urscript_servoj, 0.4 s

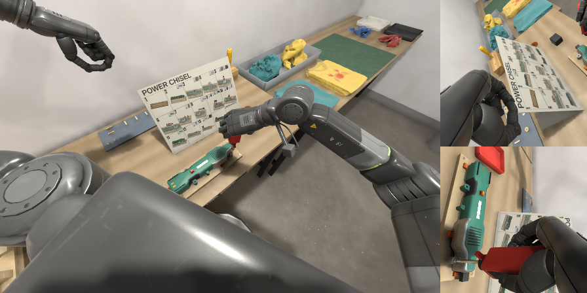R joints 68 16 -71 106 -100 63 128, 361 124 205, 38 26 -89, -58 82 0, 36, tips 16 21 124, 21 72 126, 4 72 125, -12 72 122, -27 67 109. L joints 88 110 -57 110 115 -83 -20, 266 488 383, 0 0 -100, -91 42 0, 0, tips 16 -43 106, 20 -49 107, 7 -43 68, -10 -41 61, -21 -40 55. Torso joints 396. Base. Head 26 57. Camera 52 33 615, 49 23 -84, 43 -90 0
servoj([1.1851, 0.2792, -1.2449, 1.8494, -1.7424, 1.0932, 2.2415]) # right
rq_move(160) # right
set_thumb([0.016, 0.021, 0.124]) # right
set_index([0.021, 0.072, 0.126]) # right
set_middle([0.004, 0.072, 0.125]) # right
set_ring([-0.012, 0.072, 0.122]) # right
set_little([-0.027, 0.067, 0.109]) # right
servoj([1.5304, 1.9246, -1.0020, 1.9144, 2.0136, -1.4535, -0.3439]) # left
rq_move(255) # left
set_thumb([0.016, -0.043, 0.106]) # left
set_index([0.020, -0.049, 0.107]) # left
set_middle([0.007, -0.043, 0.068]) # left
set_ring([-0.010, -0.041, 0.061]) # left
set_little([-0.021, -0.040, 0.055]) # left
set_torso([0.396])
set_base([0.000, 0.000, 0.0000])
set_head([0.4496, 1.0001])

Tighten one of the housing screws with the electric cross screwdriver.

servoj([1.1818, 0.2785, -1.2482, 1.8443, -1.7432, 1.0926, 2.2378]) # right
rq_move(200) # right
set_thumb([0.019, 0.058, 0.110]) # right
set_index([0.020, 0.051, 0.120]) # right
set_middle([0.005, 0.061, 0.121]) # right
set_ring([-0.012, 0.067, 0.121]) # right
servoj([1.5301, 1.9237, -1.0019, 1.9135, 2.0133, -1.4536, -0.3439]) # left
rq_move(254) # left
set_thumb([0.019, -0.049, 0.102]) # left
set_index([0.021, -0.044, 0.104]) # left
set_base([0.000, 0.000, -0.0002])
